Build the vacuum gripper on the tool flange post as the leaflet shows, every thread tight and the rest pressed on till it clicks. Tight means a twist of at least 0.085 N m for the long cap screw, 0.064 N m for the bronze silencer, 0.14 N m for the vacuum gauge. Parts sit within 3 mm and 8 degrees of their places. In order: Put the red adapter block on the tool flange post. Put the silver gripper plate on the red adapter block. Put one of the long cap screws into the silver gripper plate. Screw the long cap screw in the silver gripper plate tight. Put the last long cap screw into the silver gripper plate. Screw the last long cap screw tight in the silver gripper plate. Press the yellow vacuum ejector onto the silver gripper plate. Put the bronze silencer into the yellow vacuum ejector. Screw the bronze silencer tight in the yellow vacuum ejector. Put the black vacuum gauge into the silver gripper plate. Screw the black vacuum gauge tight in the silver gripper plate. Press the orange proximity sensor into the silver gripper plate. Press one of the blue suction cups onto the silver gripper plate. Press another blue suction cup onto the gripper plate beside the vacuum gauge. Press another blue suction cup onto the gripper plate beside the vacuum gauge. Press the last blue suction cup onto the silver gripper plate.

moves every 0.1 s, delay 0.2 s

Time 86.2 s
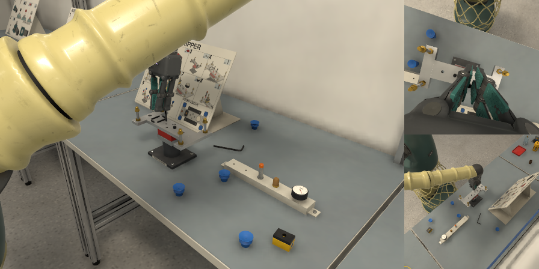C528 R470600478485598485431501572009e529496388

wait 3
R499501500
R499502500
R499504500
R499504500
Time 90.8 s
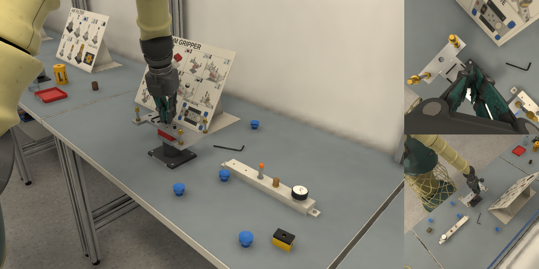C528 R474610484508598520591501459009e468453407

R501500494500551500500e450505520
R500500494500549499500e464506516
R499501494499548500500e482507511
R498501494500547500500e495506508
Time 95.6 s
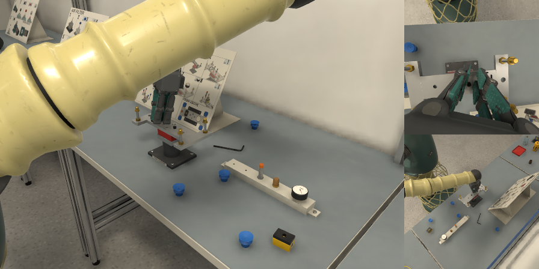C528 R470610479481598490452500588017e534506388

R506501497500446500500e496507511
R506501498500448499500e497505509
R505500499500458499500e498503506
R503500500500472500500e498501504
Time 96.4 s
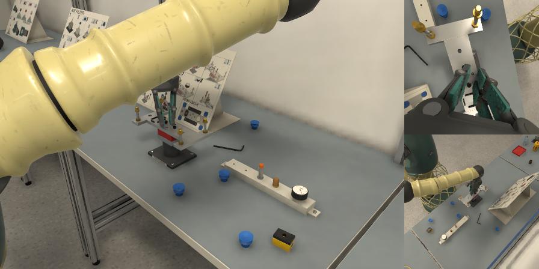C528 R474610477504598480403500477017e532511394

hold
hold
R500499500500500500483
R500499500500502500500
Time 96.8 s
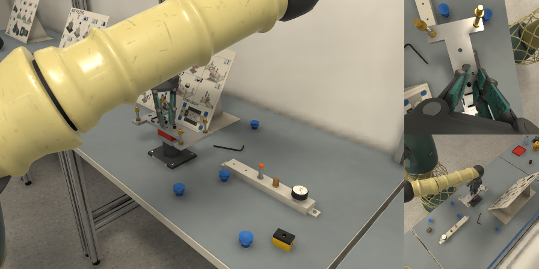C528 R473610477505598480403500476017e532511394

R499500499500509500500
R497500499500517500500e501501499
R495500500500532500500
R493500500500546500500e502497494
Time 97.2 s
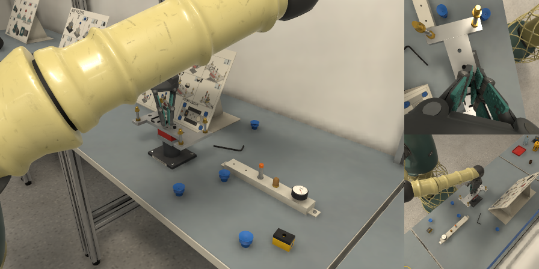C528 R473610477503598480402500482008e532511394

R493500502499553500500e503497492
R493500503499555500500e503495491
R494501504500554500500e503491488
R495501505500553500500e502489488
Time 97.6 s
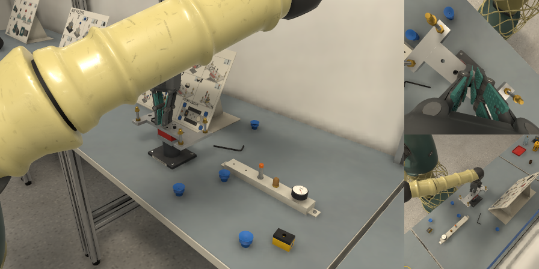C528 R471610477491598481410500544008e533510392

R496501505500552500500e500488490
R497501506500550500500e497483491
R499501506500548500500e494480494
R500501506500547500500e491477496
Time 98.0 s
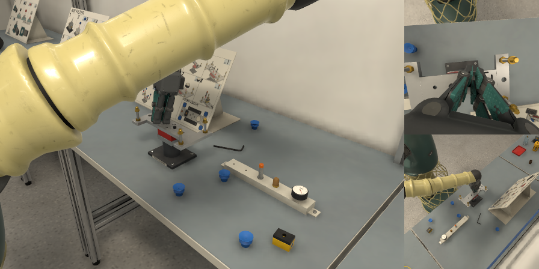C528 R469610480480598494472500596008e534505387

R501501506499546500500e487473499
R502501505499545500500e482470503
R502501505500545500500e478466506
R503501504500544500500e472464510
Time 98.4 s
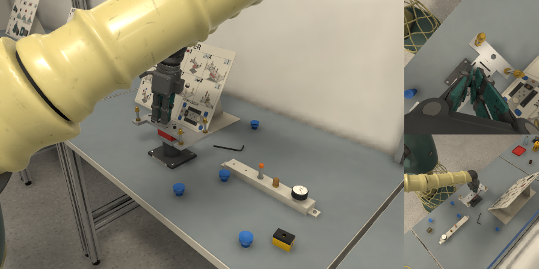C528 R469610482481598509543500590008e530495385

R503501503499543500500e465462514
R504501503499544500500e459462518
R504501502499544499500e452461522
R504501501499544499500e445462525
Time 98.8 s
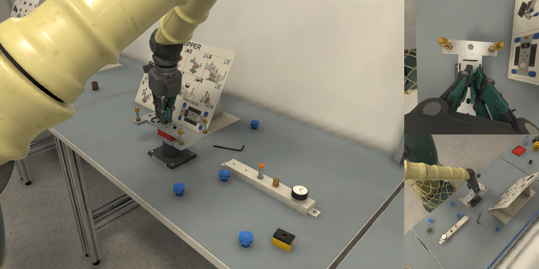C528 R471610484490598519590500543008e518479388

R504501500499546500500e439465526
R505501499500549500500e435469527
R505501497500552499500e433475528
R504501496499554499500e435482528
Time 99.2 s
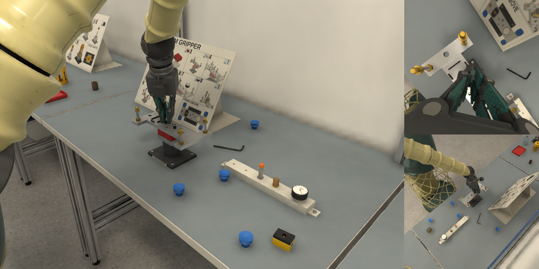C528 R474610484504598520597501475008e495463398

R503501495499555499500e441489526
R502501494499556499500e448494523
R501501493500557499500e455498521
R499501493500556499500
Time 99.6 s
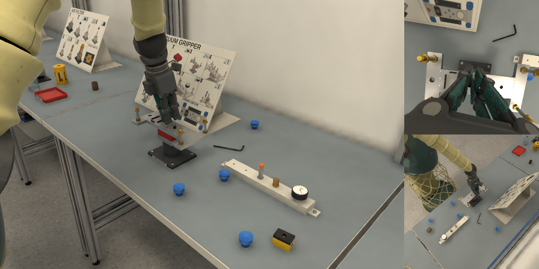C528 R476610482518598510548500412008e469454409

R498501493500556499500
R496501493500556499500e473505515
R495500494500555499500
R494500495500553500500
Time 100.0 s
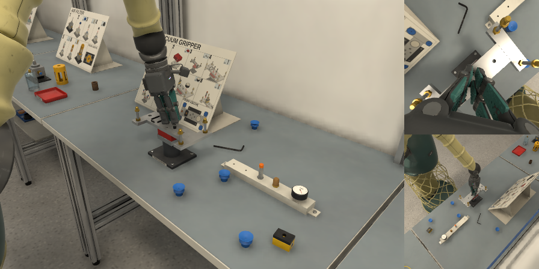C528 R476610479519598493464500407008e453455417

R494500496500545500500e487505509
R496500498499532500500e492504506
R497500499499519500500e495503504
R498500499500508499500
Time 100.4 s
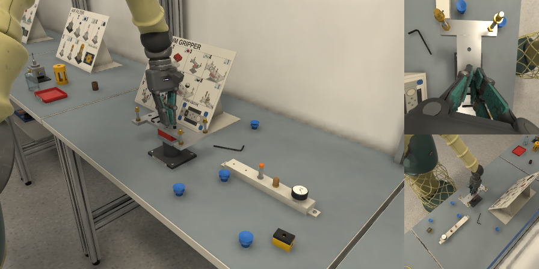C528 R474610477508598481408500460008e445457421

hold
hold
R500501500500499501514
R500501500500497501508
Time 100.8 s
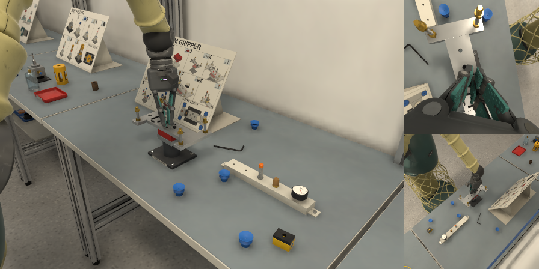C528 R474610477505598480403501477008e443457422

R501500500500491500500
R501499501500483500500
R503499502500468500500e508497495
R506499503500454500500e513495491
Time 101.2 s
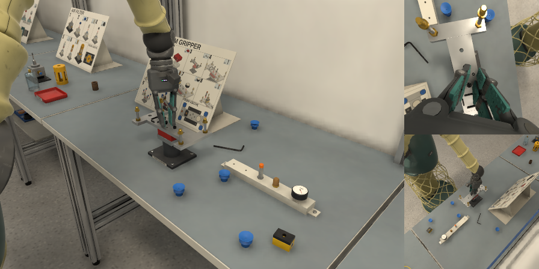C528 R474611477506598480404500471016e444457422

R505499504500447500500e516494489
R504499506500445499500e519494487
R501499507500445499500e523495486
R500499507500445500500
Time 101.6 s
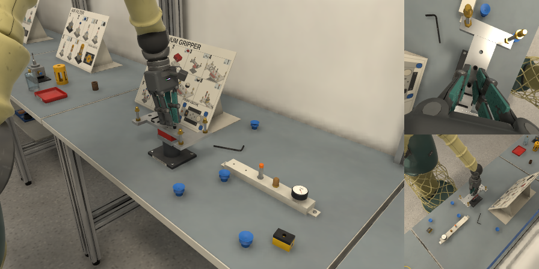C528 R476610478516598488441500419016e450455418

R500499506500444500500
R498500506500444500500e540501482
R496500506500444500500e551506479
R497501506500445501500e558512476
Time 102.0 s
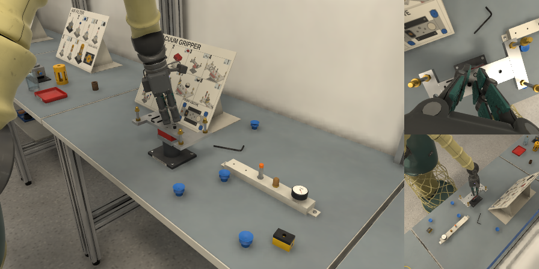C528 R476610482521598505523500403016e461454412

R496501504500447501500e562518475
R494501503500449500500e565525474
R493500502501452500500e564531474
R494500500500454501500
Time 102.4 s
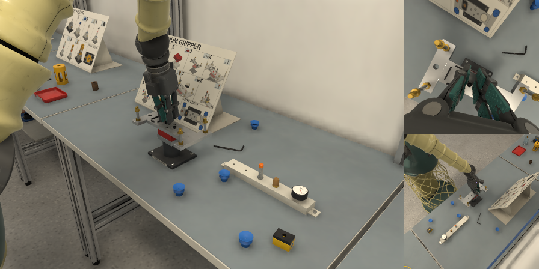C528 R474610484510598518588500453016e486459402

R495500499500455501500
R495500499500457500500e547539480
R494500498500457500500
R494501497500456501500
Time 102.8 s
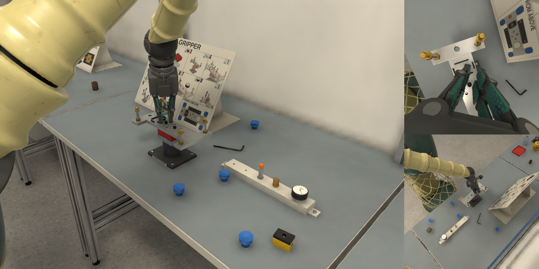C528 R472610484495598520597500523016e512474391

R495501496500456501500e529537490
R496500496500455500500e524535494
R497500495500454500500e518531497
R497500494500454501500e513527501
